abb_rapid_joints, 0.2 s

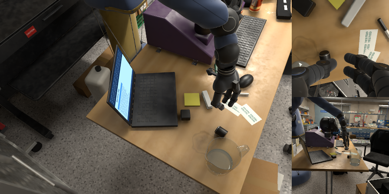R joints -51 141 21 86 -44 21 63, 895 -560 134, 19 -8 -98, 35 94 0, 13, tips 0 -19 176, 15 17 178, -15 18 178. Torso joints 564. Camera 934 -1076 899, -38 42 -82, 84 53 -12
MoveAbsJ [-51.2,140.7,21.3,85.9,-44.1,20.6,63.4], vmax, fine, tool0;
g_MoveTo 13.3;
Set_thumb [0.0,-18.6,176.4];
Set_index [15.2,16.9,177.9];
Set_middle [-15.2,17.5,178.4];
Set_torso [564.0];

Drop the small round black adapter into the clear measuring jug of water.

MoveAbsJ [-52.8,140.9,20.4,82.5,-43.1,23.3,59.6], vmax, fine, tool0;
g_MoveTo 25.0;
Set_thumb [0.0,-26.6,176.4];
Set_index [15.2,25.8,177.9];
Set_middle [-15.2,25.4,177.9];
